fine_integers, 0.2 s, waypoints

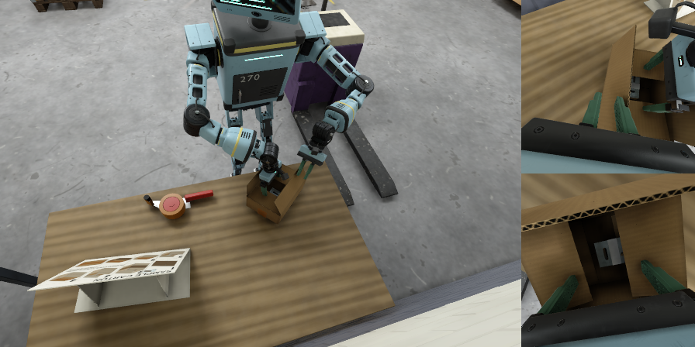R 540 -72 102, 12 10 -99, 64 -77 0, 110. L 572 54 177, 44 -48 -76, -78 -62 -7, 24. Base. Camera 1065 -351 1115, -49 21 -84, 30 95 5
53975,-7164,10171,-29014,-10466,-2303,10962,57212,5420,17665,24496,-12243,9426,2378,0,0,0

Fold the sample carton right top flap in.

54017,-7259,9900,-28999,-10452,-2265,11000,55705,4203,15271,24416,-12008,9073,2425,5,-24,-1
